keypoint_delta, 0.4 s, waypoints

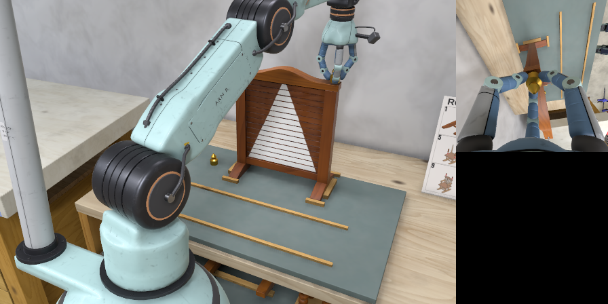R 277 403 1089, 0 100 0, -94 0 -34, 21, tips 0 -16 146, 17 12 146, -14 11 147. Base. Camera 787, -1 50 87, 100 3 0

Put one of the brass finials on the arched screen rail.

R501502498485500474517500528t500508496i486493494m512494494 B500500500
